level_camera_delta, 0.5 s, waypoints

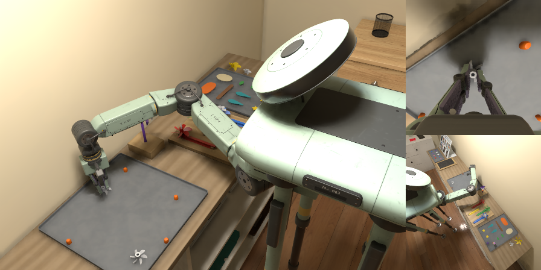R -417 1004 919, 0 100 0, 88 0 47, 13. Base. Camera 1041, -3 65 76, 100 5 0

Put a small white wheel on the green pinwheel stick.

R674447589500500500487 B500500500
